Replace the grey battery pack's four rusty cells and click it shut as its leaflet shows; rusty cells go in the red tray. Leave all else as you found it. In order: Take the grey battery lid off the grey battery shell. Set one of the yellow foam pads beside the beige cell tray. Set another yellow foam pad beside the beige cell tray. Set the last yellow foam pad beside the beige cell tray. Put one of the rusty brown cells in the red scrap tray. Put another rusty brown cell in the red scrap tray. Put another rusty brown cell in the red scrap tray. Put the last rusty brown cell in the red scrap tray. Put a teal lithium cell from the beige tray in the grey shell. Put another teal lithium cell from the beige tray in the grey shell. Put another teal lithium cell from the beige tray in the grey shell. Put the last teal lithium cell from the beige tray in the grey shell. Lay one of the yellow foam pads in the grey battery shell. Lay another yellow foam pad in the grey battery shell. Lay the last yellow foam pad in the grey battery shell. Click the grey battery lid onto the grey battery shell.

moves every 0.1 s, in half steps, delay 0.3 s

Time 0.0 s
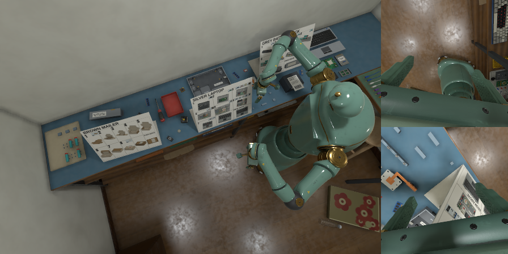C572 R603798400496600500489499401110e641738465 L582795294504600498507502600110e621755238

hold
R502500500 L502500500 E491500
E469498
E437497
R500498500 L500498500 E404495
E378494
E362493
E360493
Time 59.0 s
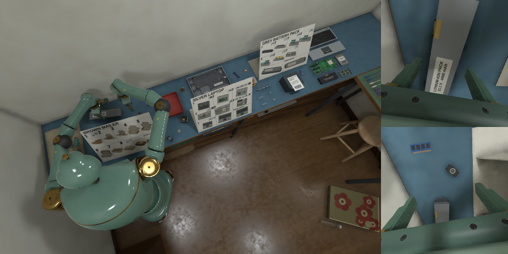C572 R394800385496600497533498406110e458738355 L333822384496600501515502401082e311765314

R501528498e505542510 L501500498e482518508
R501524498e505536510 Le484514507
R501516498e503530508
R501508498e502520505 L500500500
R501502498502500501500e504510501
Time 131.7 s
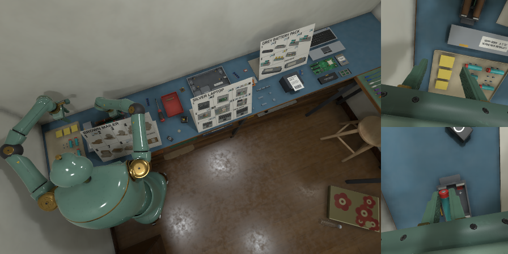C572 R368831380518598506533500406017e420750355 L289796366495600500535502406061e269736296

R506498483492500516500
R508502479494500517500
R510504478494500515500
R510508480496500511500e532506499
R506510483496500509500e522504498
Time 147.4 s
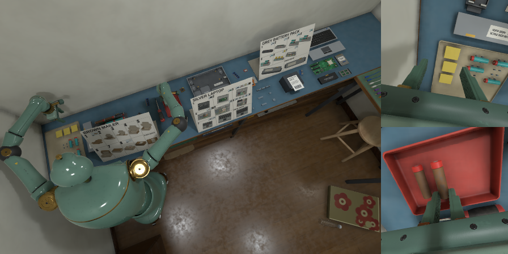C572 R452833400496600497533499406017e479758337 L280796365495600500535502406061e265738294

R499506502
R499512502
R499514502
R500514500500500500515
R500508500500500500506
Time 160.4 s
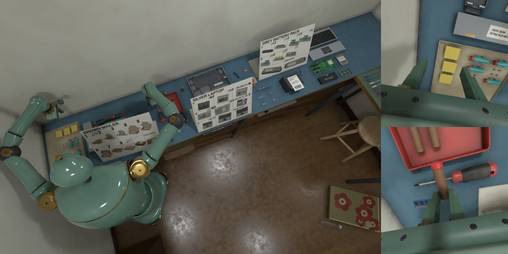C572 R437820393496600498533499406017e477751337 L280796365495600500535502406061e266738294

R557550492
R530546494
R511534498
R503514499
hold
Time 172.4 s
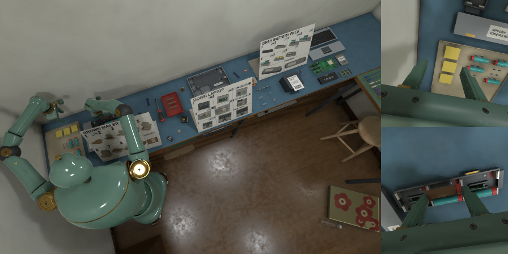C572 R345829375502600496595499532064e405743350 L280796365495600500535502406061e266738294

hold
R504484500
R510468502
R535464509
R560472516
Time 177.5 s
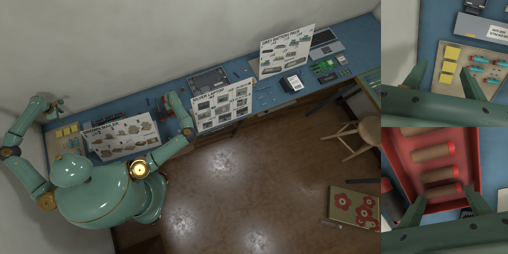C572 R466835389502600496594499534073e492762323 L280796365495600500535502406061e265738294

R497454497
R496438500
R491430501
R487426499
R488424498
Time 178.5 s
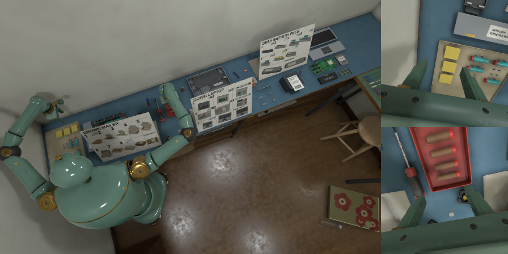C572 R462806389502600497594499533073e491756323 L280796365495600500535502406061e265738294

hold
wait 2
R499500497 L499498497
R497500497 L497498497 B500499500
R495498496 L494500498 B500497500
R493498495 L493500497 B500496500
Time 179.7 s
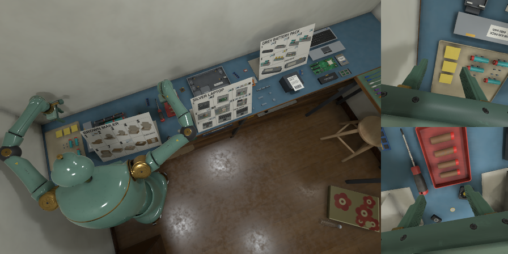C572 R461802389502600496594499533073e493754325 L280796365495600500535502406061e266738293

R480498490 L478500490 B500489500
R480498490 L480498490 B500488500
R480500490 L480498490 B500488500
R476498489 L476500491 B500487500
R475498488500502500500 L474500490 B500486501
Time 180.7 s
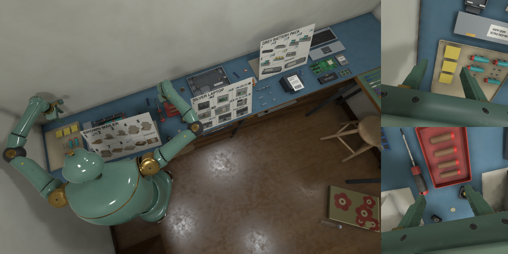C572 R461802388502600496594499533073e503753331 L279796365495600500535502406061e273739292

R471498487 L471500487 B501483500
R469498486 L470498488 B501483500
R471500487 L470498488500502500500 B500484501
R471498487 L469500486 B500483501
R469496486 L469498486 B500483500
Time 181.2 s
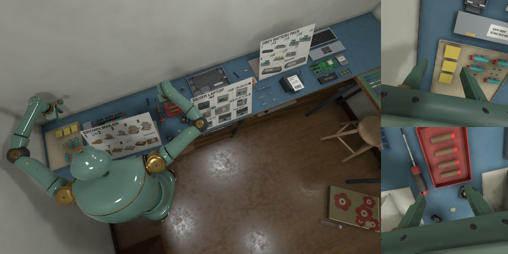C572 R461802389502600496594499533073e509752337 L279796365495600501536502407061e278740292

R471500487e488488508 L472498489 B500484500
R471500487 L472500489 B500484500
R471498487 L470498488 B500484501
R473498485 L472498489 B500485501
R475500488 L475500488e497498492 B500485500
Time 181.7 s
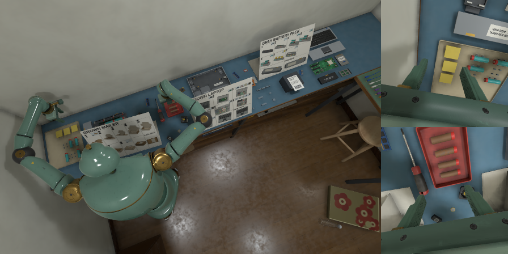C572 R461802389502600496594499533073e515750343 L279796365496600501535502406061e283742292

R474500490 L475500488 B500486500
R476498489 L476498491 B500487501
R477498489 L476498491 B500487500
R478500489 L478498489 B500488500
R482500491 L481498493 B500489500
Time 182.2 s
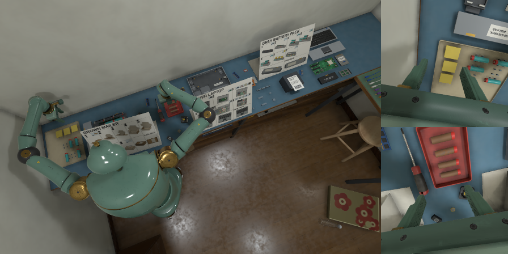C572 R461802389502600496594499533073e519749349 L279796365496600501535502406061e289743292

R482498491 L481500493 B500489500
R482498491 L482500491 B500490501
R486498492 L486498492 B500492501
R488498493500502500500 L487500495 B500493500
R490500494 L487500495 B500494500
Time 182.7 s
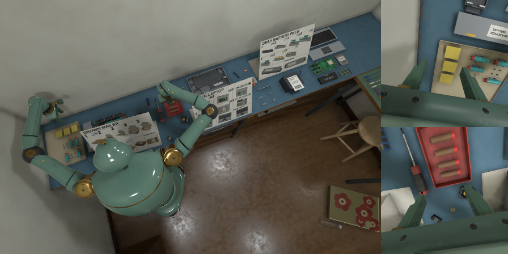C572 R461802388502600496594499534073e522748354 L279796365496600500535502406061e294744292

R491500496 L491498494 B500495500
R493498497 L493498495 B500496500
R495498496 B500497500
L498498499
hold
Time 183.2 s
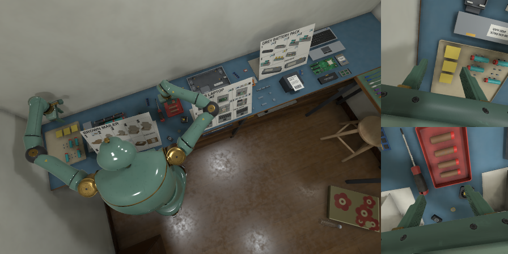C572 R461802389502600496594499533073e523748356 L279796365496600500535502406061e296744293

hold
L504510484500500500504
L509522467500500500505
L510532448
L512542436500498500504
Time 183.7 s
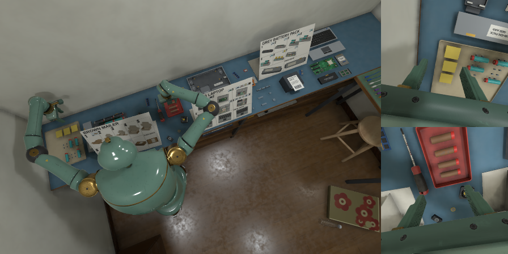C572 R461802388502600496594499533073e524748356 L279796365495600500535502406061e296745292

L514544430
L515544429499498497503
L518544427
L517546429
L514556443500500500500e490524449
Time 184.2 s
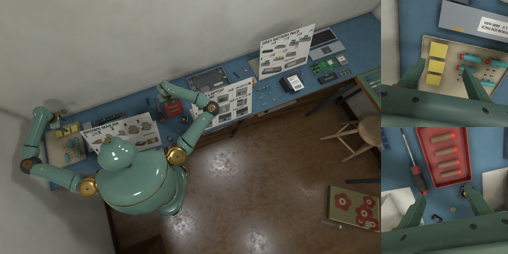C572 R461802388502600496594499533073e524748356 L282807349495600501536502407073e287750274

L511566461
L509558478
L504542489498500499505
L501520496
L501504498500500500497
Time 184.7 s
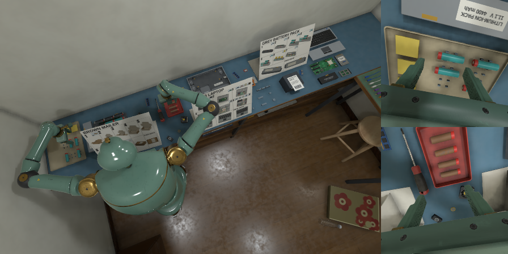C572 R461802388502600496594499533073e524747356 L286822334495600501537502407073e284757262

hold
hold
hold
hold
L502508494
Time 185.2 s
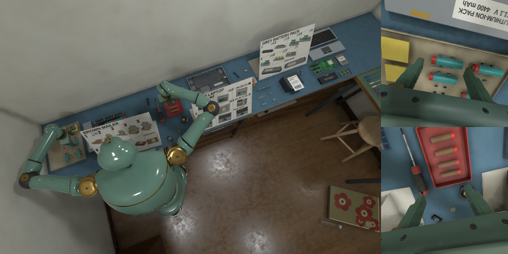C572 R461802388502600496594499533073e524747356 L286826333496600500537502407075e284758262

L504520489500498500503
L502524490
L500522494500500500496
L501512496500502500496
hold
hold
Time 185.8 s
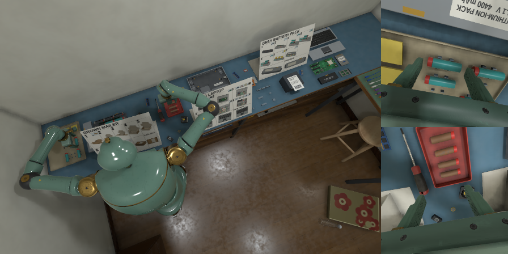C572 R461802388502600496594499533073e524747356 L286832332496600500537501407073e284759261

L500500500
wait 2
L501498498500500500503
hold
L500498500502500501492
L500500500502500501492
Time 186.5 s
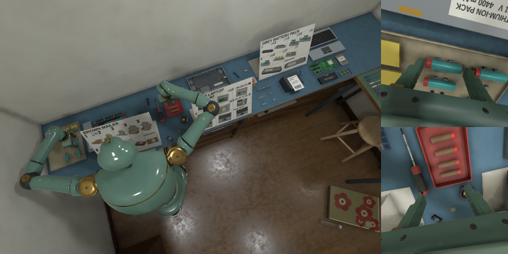C572 R461802388502600496594499533073e524747356 L286832332496600500537502407074e284760261

hold
L501500498498500499492
hold
L501498498500500500492
hold
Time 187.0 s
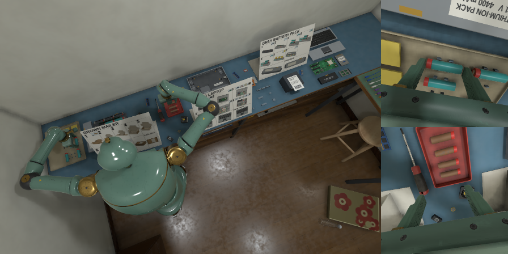C572 R461802388502600496594499533073e524747356 L286832332496600500537502407064e284760261

L500498500500500500492
hold
hold
hold
L500486500
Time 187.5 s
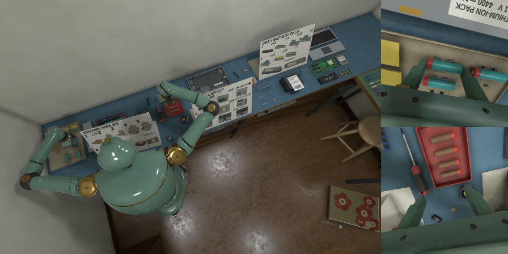C572 R461802388502600496594499533073e524747356 L286832332496600500537502407064e284760261

L501470503
L510452519
L519442540
L524450544e507468542
L523462539500502500500e509472538
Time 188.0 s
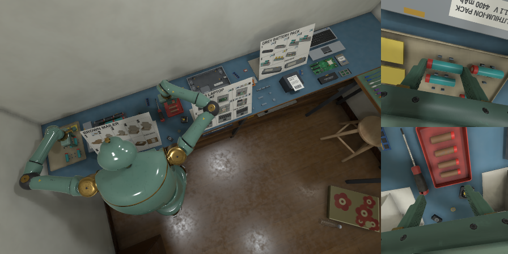C572 R461802388502600496594499533073e524747356 L287826333496600500537502407064e284758262

L525472535500512500500e508480535
L527478534500526500500
L530486533502534501500
L533492530503536499500
L533498526501536498500
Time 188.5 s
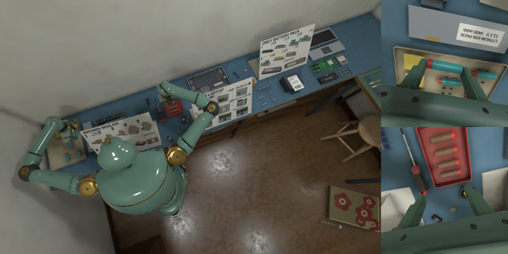C572 R461802388502600496594499533073e524748356 L295816346495600500524502403064e287751273

L533498526500534500500
L532500523500534500500
L532500523500536500500
L530500522500536500500
L530498522502536501500
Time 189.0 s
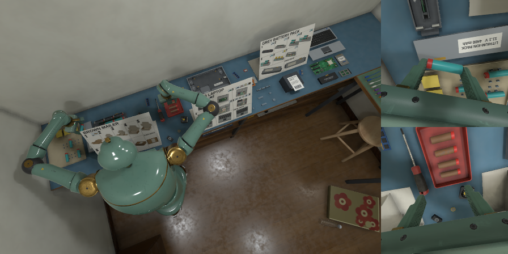C572 R461802388502600496594499533073e524748356 L304815353496600502493502400064e289751281

L531498521502536501500
L532500521500536500500e512498529
L531500521500534500500e513498527
L530498522501534498500e513502527
L530496522501536498500
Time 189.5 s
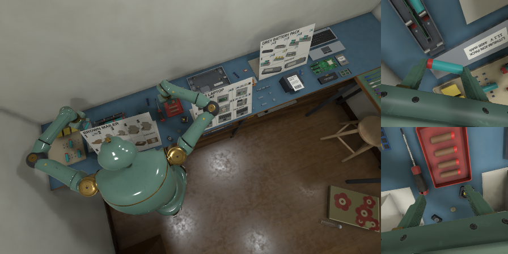C572 R461802388502600496594499533073e524748356 L313815360497600503459502409064e292752289

L530500522502536501500
L529500524502534501500
L530500522500534500500
L532498523500536500500
L535496525500536500500
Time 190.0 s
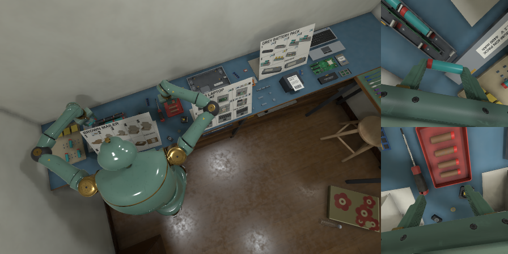C572 R461802389502600496594499533073e524747356 L323815366498600504431502428064e296753297

L541498527500536500500
L545502528502534501500
L542506525502526501500
L539510520501516498500
L537508515
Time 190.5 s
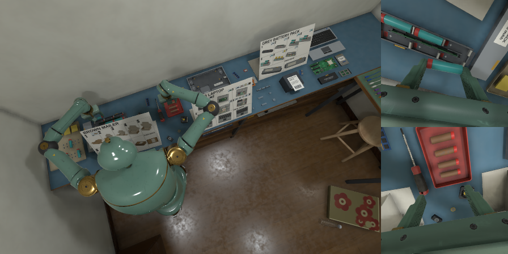C572 R461802388502600496594499533073e524747356 L335816374500600504409501458064e303755306

L534508511502502501500
L522504504
L506500500500500500500
Le502492501
hold
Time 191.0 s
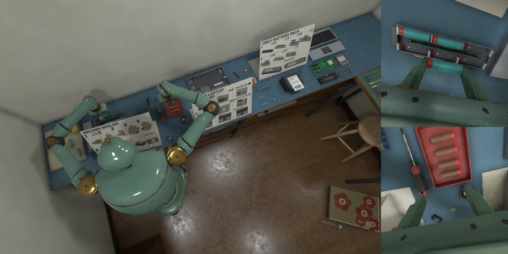C572 R461802388502600496594499533073e524747356 L344818377500600505407502463064e308757312

hold
L501498498
Le506478502
Le512456503
Le516448502
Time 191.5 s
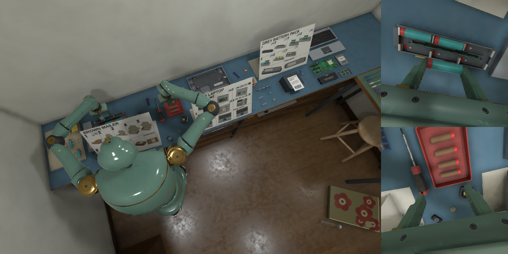C572 R461802388502600496594499533073e524747356 L344818377500600504407502463064e308756312

Le520450504
Le524452505
Le526452504
Le520466504
hold
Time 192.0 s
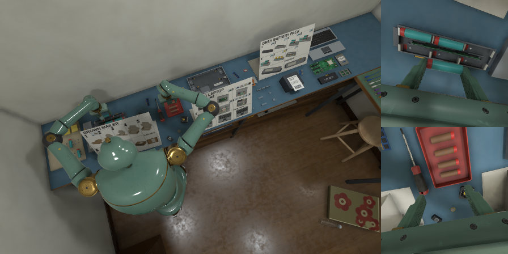C572 R461802388502600496594499533073e524748356 L344818377500600504407502463064e313743312

hold
hold
hold
L500514500
L497532501e489534506
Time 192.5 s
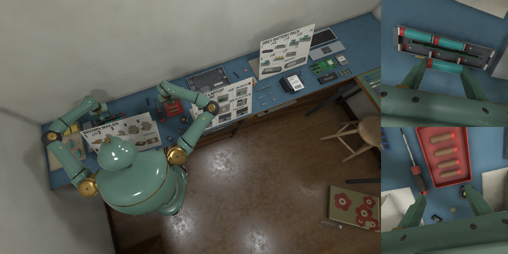C572 R461802388502600496594499533073e524747356 L343818377500600504407502463064e315739312

L497540501500502500500e483546504
L496536499e484542502
L499518497e493522502
hold
hold
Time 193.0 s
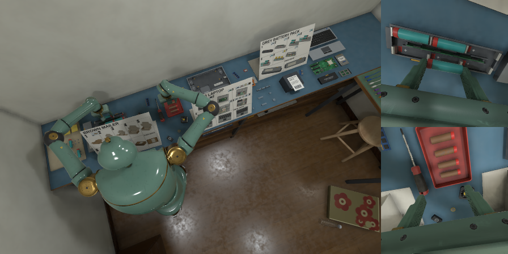C572 R461802388502600496594499533073e524747356 L343827377500600504407502464064e313747314

hold
L500502500
L500506500
L500508500
L501510498
L501512498
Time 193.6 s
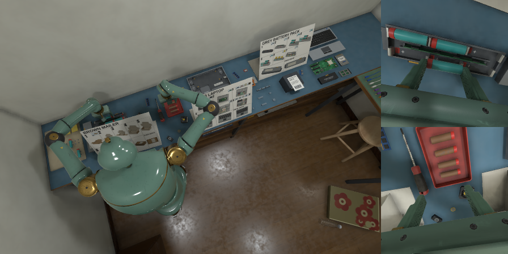C572 R461802388502600496594499533073e524748356 L343828378500600504407502464064e313748314

L501512498
L501510498
L500506500
L500502500
hold
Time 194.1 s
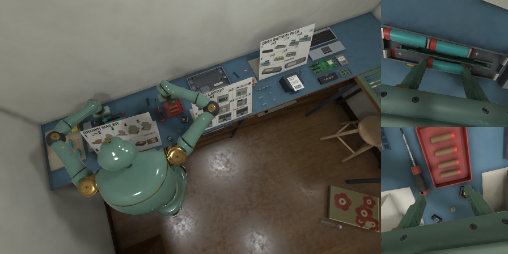C572 R461802388502600496594499533073e524748356 L343831378500600504407502464064e312751314

hold
L500502500500500500514
L500502500500500500506
hold
hold
hold
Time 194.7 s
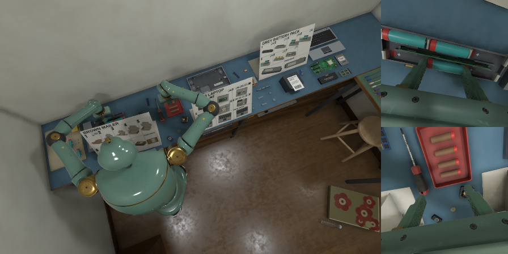C572 R461802388502600496594499533073e524748356 L343831378500600504407502464077e313751315

hold
L501500498
L501498498
L501490498
L503480499
L503480499
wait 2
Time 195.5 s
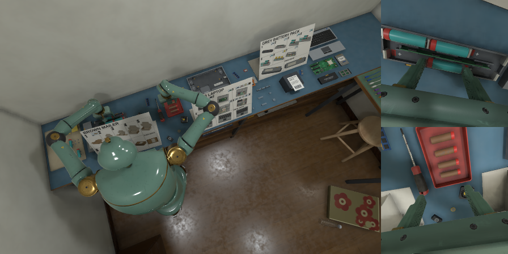C572 R461802388502600496594499533073e524748356 L343828378500600504407502464070e312750314

hold
L504486500500500500496
L510474502500498500491
L516476504500488500500
L518482503500478500497
L521488502500470500500
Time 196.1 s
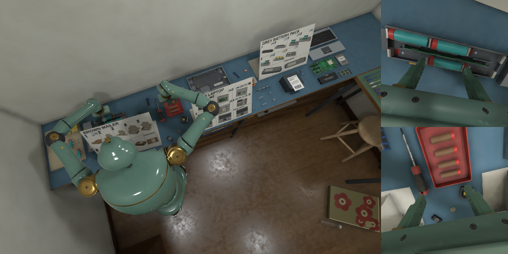C572 R461802388502600496594499533073e524748356 L344826378500600504407502464061e313748314

L523490501500466500496
L523494501500466500500
L521498502500464500496e512494507
L520498499500464500500e509498506
L519498497500464500497e507500505
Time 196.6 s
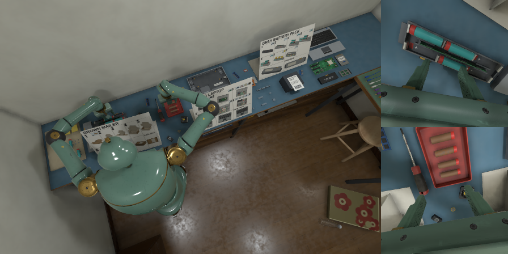C572 R461802388502600496594499533073e524747356 L349822379499600504419502441054e317744316

L516498498500464500500e507500505
L518498498500466500496e507500505
L517498500500466500500
L518498498500464500496
L519498497500464500500e509498506
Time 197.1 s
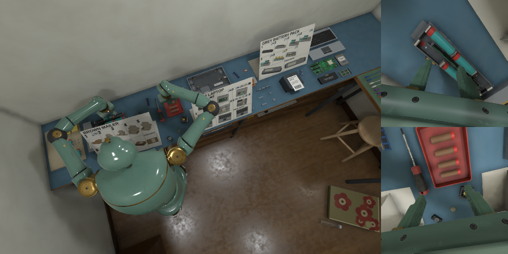C572 R461802388502600496594499533073e524747356 L353822378498600504444502417043e319743317

L519498497500466500497e507502505
L518498498500466500500e510498506
L518498498500464500496e510498506
L520500497500464500500e510498506
L520498499500464500496e510498506
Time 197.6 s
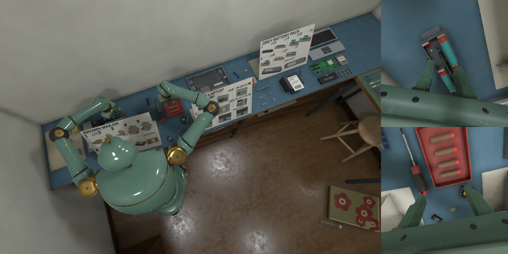C572 R461802389502600496594499533073e524747356 L357822378496600503475502403036e322742319

L518496498500464500500e509496504
L519496497500466500497e509496504
L519498497500466500500e509496504
L518502498500466500500e510500506
L514500501500472500500e507502505
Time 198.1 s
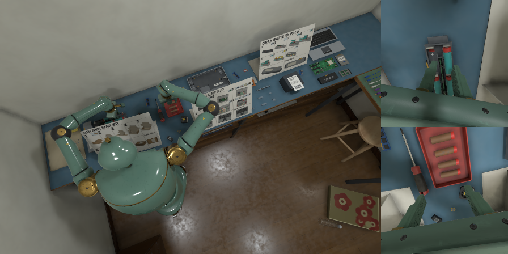C572 R461802388502600496594499533073e524747356 L362821377495600501513502401025e325741320

L509500499500480500500e506498502
L504500500500490500500
L501498498500498500503
hold
L500500500500500500495
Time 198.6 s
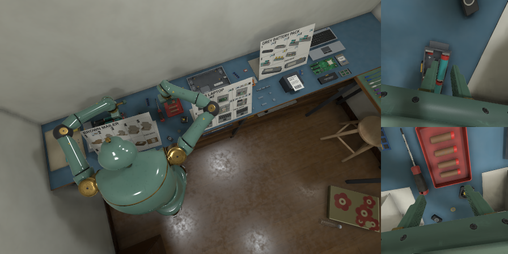C572 R461802388502600496594499533073e524748356 L365822376495600500536502407025e327741321

L500500500
hold
hold
hold
Le513480499
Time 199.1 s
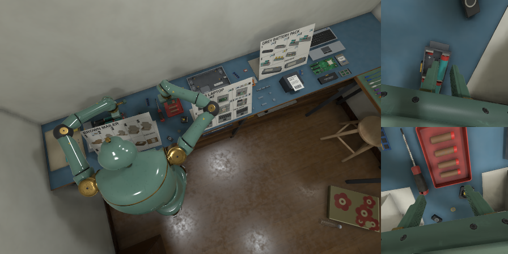C572 R461802388502600496594499533073e524748356 L365822376495600500536502407023e327741321

Re501496498 Le527462498
Le535460499
Le535464499
Le527472498
hold
L501498498
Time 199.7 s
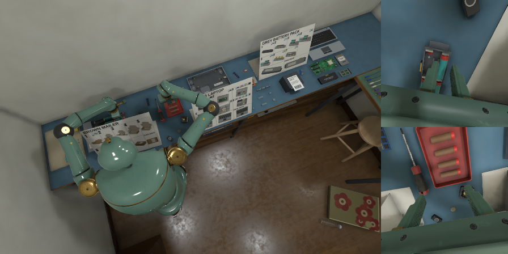C572 R461802389502600496594499533073e524748356 L365822376495600500536502407023e334733321

hold
hold
L499508497
L494516498e488514502
L493520497e484520502
